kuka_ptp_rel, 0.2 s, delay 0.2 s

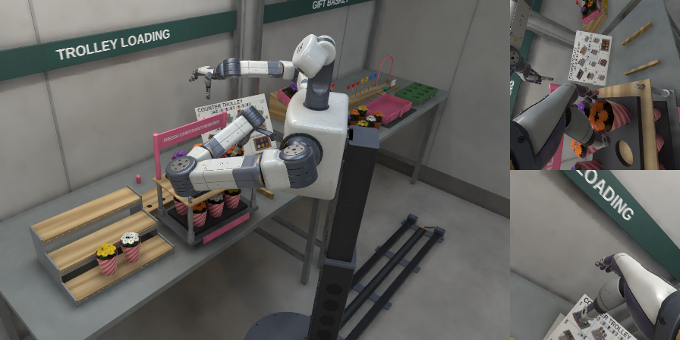R joints 87 82 -82 114 -145 69 -109, 579 -480 425, 37 -21 -90, 78 -45 43, 96, tips 15 -12 123, 21 106 124, 4 106 125, -13 107 122, -28 104 102. L joints 73 3 -82 125 42 -84 22, 334 -155 330, 42 3 -91, -7 100 0, 80, tips 15 1 124, 24 -94 126, 6 -95 125, -10 -40 66, -22 -40 59. Torso joints 877. Base. Camera 18 1227 1132, 14 -83 -53, -98 -20 6

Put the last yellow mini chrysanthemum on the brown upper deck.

L: PTP_REL {A1 0.60, A2 6.72, A3 3.77, A4 1.58, A5 4.00, A6 0.97, A7 -3.54}
L: GRIP(80.7)
